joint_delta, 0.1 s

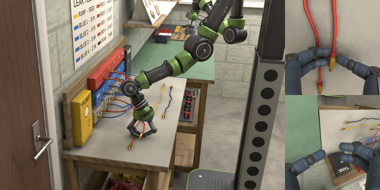R joints 44 -13 138 -2 -101 -136, 328 -380 1144, 23 38 -90, -16 92 35, 25, tips 0 -22 130, 12 20 131, -12 20 130. L joints 29 21 48 -18 -101 -29, 441 457 861, 6 0 -100, -100 3 -6, 11, tips 0 14 129, 12 -12 132, -12 -16 131. Torso joints 836. Base. Camera 192 1701 1614, 18 -90 -40, -98 -20 2

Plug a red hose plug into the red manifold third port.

R498500501499498501501t500500500i500500500m500501500 L501504486501509502497t500498499i500503498m500503498 B500500500
